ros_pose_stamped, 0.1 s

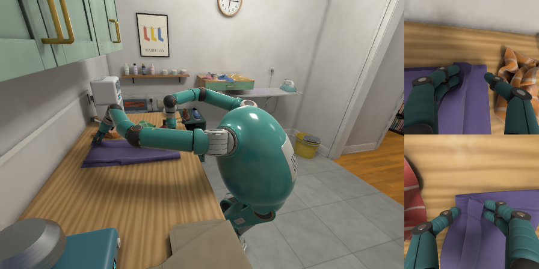R 427 90 916, -4 4 -100, -69 72 5, 45, tips 0 -32 145, 12 31 147, -12 30 147. L 798 308 924, 59 20 -78, 55 -80 22, 46, tips 0 32 145, 12 -31 146, -12 -31 147. Base. Camera -177 846 1433, 42 -79 -44, -87 -48 3
right_pose: {position: {x: 0.4267, y: 0.0904, z: 0.9157}, orientation: {x: 0.372, y: -0.928, z: -0.024, w: 0.011}}
right_gripper: {position: 0.0455}
right_thumb: {thumb_x: 0.0000, thumb_y: -0.0319, thumb_z: 0.1454}
right_index: {index_x: 0.0115, index_y: 0.0309, index_z: 0.1467}
right_middle: {middle_x: -0.0115, middle_y: 0.0305, middle_z: 0.1467}
left_pose: {position: {x: 0.7982, y: 0.3080, z: 0.9244}, orientation: {x: 0.890, y: 0.313, z: 0.331, w: 0.005}}
left_gripper: {position: 0.0455}
left_thumb: {thumb_x: 0.0000, thumb_y: 0.0318, thumb_z: 0.1453}
left_index: {index_x: 0.0115, index_y: -0.0306, index_z: 0.1465}
left_middle: {middle_x: -0.0115, middle_y: -0.0309, middle_z: 0.1468}
base: {forward: 0.0000, left: 0.0000, turn_left: 0.000}

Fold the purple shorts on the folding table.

right_pose: {position: {x: 0.4335, y: 0.0840, z: 0.9163}, orientation: {x: 0.371, y: -0.928, z: 0.015, w: -0.007}}
right_gripper: {position: 0.0456}
right_index: {index_x: 0.0115, index_y: 0.0308, index_z: 0.1467}
right_middle: {middle_x: -0.0115, middle_y: 0.0304, middle_z: 0.1467}
left_pose: {position: {x: 0.8079, y: 0.2974, z: 0.9258}, orientation: {x: 0.892, y: 0.301, z: 0.335, w: 0.037}}
left_gripper: {position: 0.0458}
left_thumb: {thumb_x: 0.0000, thumb_y: 0.0327, thumb_z: 0.1454}
left_index: {index_x: 0.0115, index_y: -0.0306, index_z: 0.1464}
left_middle: {middle_x: -0.0115, middle_y: -0.0315, middle_z: 0.1471}
base: {forward: -0.0001, left: 0.0001, turn_left: 0.000}
